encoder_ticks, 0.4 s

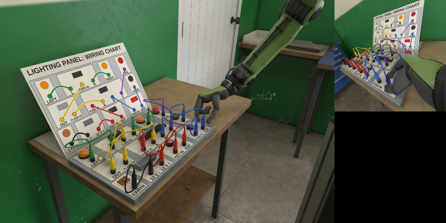R joints -40 34 75 22 91, 236 -367 878, 44 56 -70, 78 -63 0, 11, tips 15 29 124, 16 65 126, 7 43 74, -10 40 66. Torso joints 932. Camera 616 352 1332, -28 -84 -47, -95 32 1
1593,2436,2901,2296,3080,11,15,29,124,16,65,126,7,43,74,-10,40,66,932

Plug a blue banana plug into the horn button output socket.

1593,2436,2902,2295,3080,0,15,35,124,16,55,126,7,44,74,-10,40,66,932
